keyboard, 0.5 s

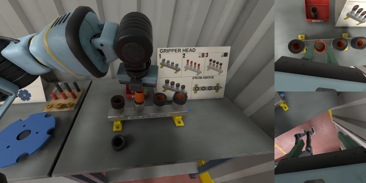R 419 130 74, 0 100 0, 99 0 -12, 110. L 8 245 284, 6 93 37, 99 0 -17, 37. Base. Head 7 41. Camera 440, 0 66 75, 100 0 0

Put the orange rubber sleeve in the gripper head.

L> a1 f12 x10
